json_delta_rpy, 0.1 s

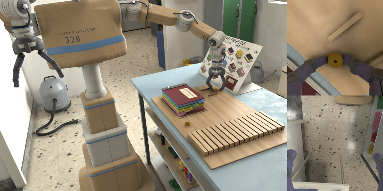R 470 -217 395, 0 0 -100, 0 100 0, 126, tips 0 -74 146, 0 74 147. L 244 679 24, 0 0 -100, -61 -80 0, 28, tips 0 22 146, 0 -23 147. Base. Camera 1310 -108 679, -85 26 -46, 34 93 -10

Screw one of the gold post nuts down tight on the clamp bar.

{"right": {"position": {"x": -0.3, "y": -0.2, "z": 0.1}}, "left": {"grip": 0.13, "thumb": {"thumb_x": 0.0, "thumb_y": -3.6, "thumb_z": 0.1}, "index": {"index_x": 0.0, "index_y": 3.6, "index_z": 0.1}}}
